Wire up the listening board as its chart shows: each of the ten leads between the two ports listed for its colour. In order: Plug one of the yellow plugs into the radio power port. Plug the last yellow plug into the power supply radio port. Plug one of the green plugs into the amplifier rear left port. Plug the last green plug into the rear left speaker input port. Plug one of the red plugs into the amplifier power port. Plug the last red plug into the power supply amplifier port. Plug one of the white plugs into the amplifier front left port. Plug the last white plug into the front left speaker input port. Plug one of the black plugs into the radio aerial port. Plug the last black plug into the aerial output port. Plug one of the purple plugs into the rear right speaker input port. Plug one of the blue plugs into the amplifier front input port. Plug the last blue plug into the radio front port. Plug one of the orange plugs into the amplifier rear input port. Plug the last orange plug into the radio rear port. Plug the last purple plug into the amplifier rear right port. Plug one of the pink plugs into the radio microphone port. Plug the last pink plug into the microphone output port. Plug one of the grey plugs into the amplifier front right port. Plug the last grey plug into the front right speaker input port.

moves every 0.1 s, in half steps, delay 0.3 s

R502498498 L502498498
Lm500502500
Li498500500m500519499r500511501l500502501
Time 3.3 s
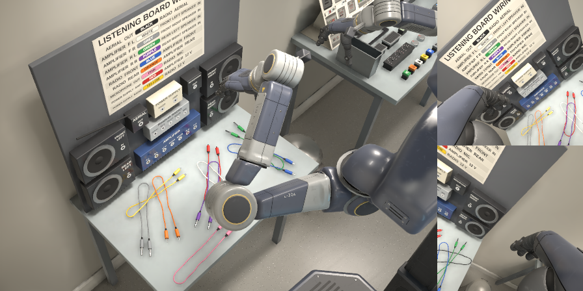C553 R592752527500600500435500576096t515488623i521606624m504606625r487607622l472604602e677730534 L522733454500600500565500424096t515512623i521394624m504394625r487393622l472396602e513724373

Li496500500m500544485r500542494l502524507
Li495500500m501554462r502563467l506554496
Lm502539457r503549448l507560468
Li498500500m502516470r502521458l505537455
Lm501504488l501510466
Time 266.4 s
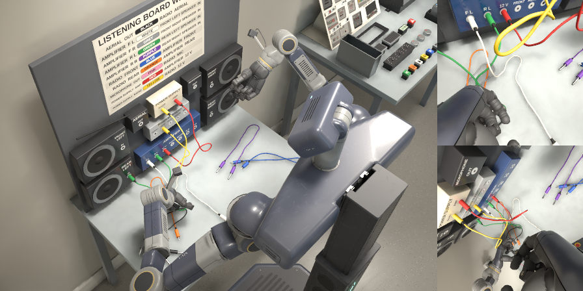C553 R514789517428506431490598519012t517527607i517566608m506543574r490540566l479539560e604818539 L483872462569573501549454426013t518473607i517434608m506457574r490460566l479461560e466815364

L533500492514534502500
L536502496518534500500
L534502502518532500500
L533502510516532498500
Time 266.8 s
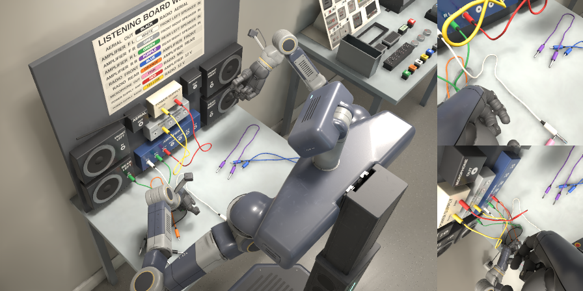C553 R514789517428506431490598519012t517527607i517566608m506543574r490540566l479539560e604818539 L490872459563577488530462413013t518473607i517434608m506457574r490460566l479461560e466816364

L532502516516534498500
L531504520518534500500
L529506521518532500500e496516535
L527508521518532500500
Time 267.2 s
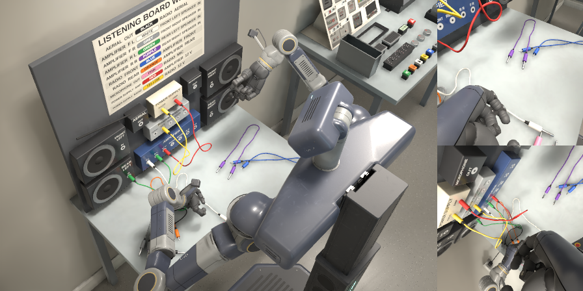C553 R514789517428506431490598519012t517527607i517566608m506543574r490540566l479539560e604818539 L497873460560578482506474404013t518473607i517434608m506457574r490460566l479461560e468820365

L524514519518532500500
L522520515516532500500
L515528510516534500500
L509532507518534500500
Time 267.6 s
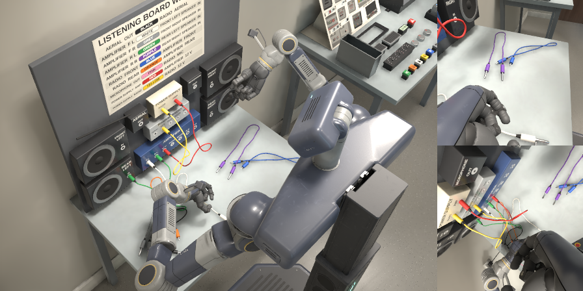C553 R514789517428506431490598519012t517527607i517566608m506543574r490540566l479539560e604818539 L503875466554581478478489403013t518473607i517434608m506457574r490460566l479461560e468826374

L504532503518532498500
L504534500516532498500
L502540498516528500500e503514528
L502542498514524500500
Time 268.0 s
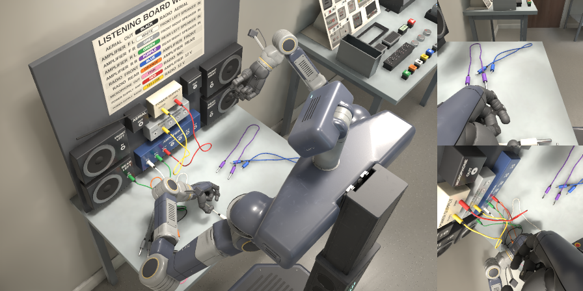C553 R514789517428506431490598519012t517527607i517566608m506543574r490540566l479539560e604818539 L505881467550583476457499410013t518473607i517434608m506457574r490460566l479461560e469830380

L502526498508514501500
L500508500
hold
hold
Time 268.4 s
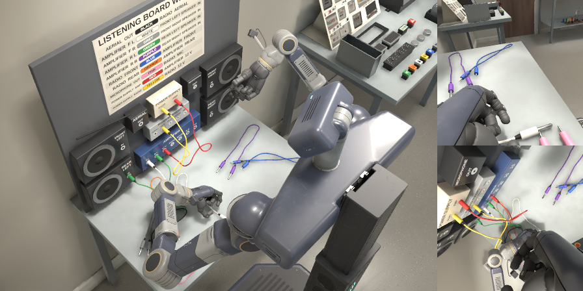C553 R514789517428506431490598519012t517527607i517566608m506543574r490540566l479539560e604818539 L505890467545586475440509420013t518473607i517434608m506457574r490460566l479461560e470834386

L523516493495498505500
L541534489489498509500
L535538492489498507500
L520534496493498505500
